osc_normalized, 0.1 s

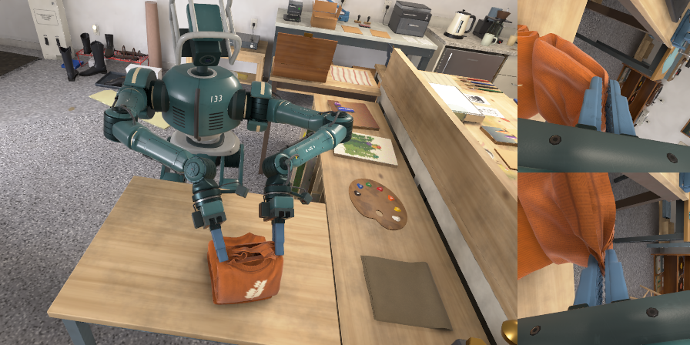R 674 142 185, 71 35 -61, 60 13 79, 5. L 645 272 187, 79 8 -61, 59 14 79, 7. Base. Camera 1148 157 802, -79 6 -61, -1 99 12

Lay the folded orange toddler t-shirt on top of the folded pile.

[-0.041, -0.008, -0.040, 0.000, 0.000, 0.000, 0.93, -0.043, -0.007, -0.034, 0.000, 0.000, 0.000, 0.91, 0.000, 0.000, 0.000]
